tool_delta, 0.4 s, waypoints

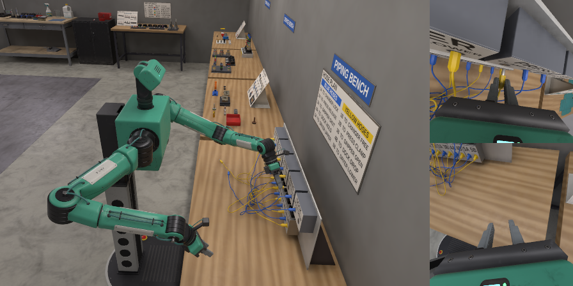R 4 965 849, 56 79 26, 42 0 -91, 33. L 357 953 1254, 37 82 -44, -2 -47 -88, 13. Base. Camera 1184, 2 50 87, 100 -3 0

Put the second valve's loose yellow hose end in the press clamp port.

R500500500499499501500 L509500503500500500487 B500500500
